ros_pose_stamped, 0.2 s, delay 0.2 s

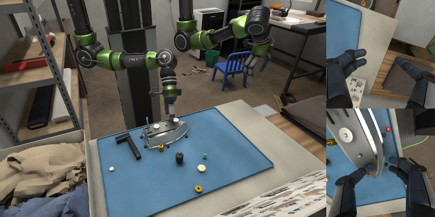R 342 33 883, 1 -1 -100, -97 25 -1, 36, tips 0 -27 145, 12 26 146, -12 26 146. L 380 421 1019, 0 0 -100, -20 98 0, 60, tips 0 39 137, 12 -38 138, -12 -38 138. Base. Camera 975 -219 1419, -76 26 -59, 36 93 -4
right_pose: {position: {x: 0.3424, y: 0.0327, z: 0.8828}, orientation: {x: -0.611, y: 0.792, z: -0.004, w: 0.000}}
right_gripper: {position: 0.0362}
right_thumb: {thumb_x: 0.0000, thumb_y: -0.0273, thumb_z: 0.1451}
right_index: {index_x: 0.0115, index_y: 0.0262, index_z: 0.1461}
right_middle: {middle_x: -0.0115, middle_y: 0.0257, middle_z: 0.1464}
left_pose: {position: {x: 0.3801, y: 0.4213, z: 1.0186}, orientation: {x: 0.101, y: -0.995, z: 0.001, w: 0.000}}
left_gripper: {position: 0.0598}
left_thumb: {thumb_x: 0.0000, thumb_y: 0.0391, thumb_z: 0.1367}
left_index: {index_x: 0.0115, index_y: -0.0379, index_z: 0.1380}
left_middle: {middle_x: -0.0115, middle_y: -0.0379, middle_z: 0.1380}
base: {forward: 0.0000, left: 0.0000, turn_left: 0.000}

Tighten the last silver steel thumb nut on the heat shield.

right_pose: {position: {x: 0.3358, y: 0.0425, z: 0.8829}, orientation: {x: -0.612, y: 0.791, z: -0.003, w: 0.000}}
right_gripper: {position: 0.0331}
right_thumb: {thumb_x: 0.0000, thumb_y: -0.0245, thumb_z: 0.1444}
right_index: {index_x: 0.0115, index_y: 0.0263, index_z: 0.1461}
right_middle: {middle_x: -0.0115, middle_y: 0.0258, middle_z: 0.1463}
left_pose: {position: {x: 0.3803, y: 0.4217, z: 1.0183}, orientation: {x: 0.101, y: -0.995, z: 0.001, w: 0.000}}
left_gripper: {position: 0.0596}
left_thumb: {thumb_x: 0.0000, thumb_y: 0.0392, thumb_z: 0.1368}
left_index: {index_x: 0.0115, index_y: -0.0373, index_z: 0.1376}
left_middle: {middle_x: -0.0115, middle_y: -0.0373, middle_z: 0.1377}
